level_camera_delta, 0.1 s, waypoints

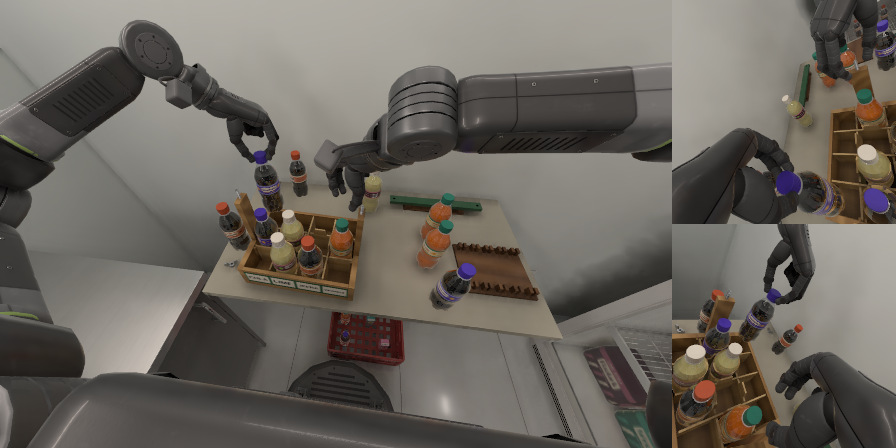R 20 302 321, -2 100 1, -50 -2 87, 34, tips 15 22 124, 24 71 126, 6 71 125, -10 40 65, -22 39 59. L -171 286 440, 0 100 1, -89 1 -45, 19, tips 15 -30 124, 23 -64 125, 6 -64 125, -10 -42 56, -22 -41 51. Head 7 50. Camera 1482, 0 77 64, 100 0 0

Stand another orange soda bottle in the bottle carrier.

R558503493500499500501t500501500m500501500r500500499l501500499 L504499480499503500486t501481494i499510497m500508497r500500500l500500500
